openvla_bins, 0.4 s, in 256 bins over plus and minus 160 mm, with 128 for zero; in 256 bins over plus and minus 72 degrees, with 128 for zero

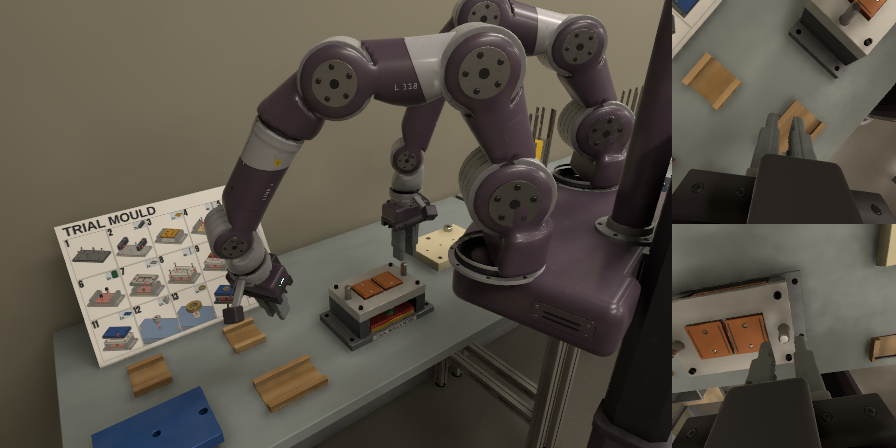R 153 62 992, 5 89 44, 83 -29 48, 24. L -107 156 817, 23 65 73, 90 15 -41, 14. Base. Camera 644, -5 -90 -44

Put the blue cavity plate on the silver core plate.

125 127 127 126 128 132 64 129 126 131 125 124 123 39 128 128 128
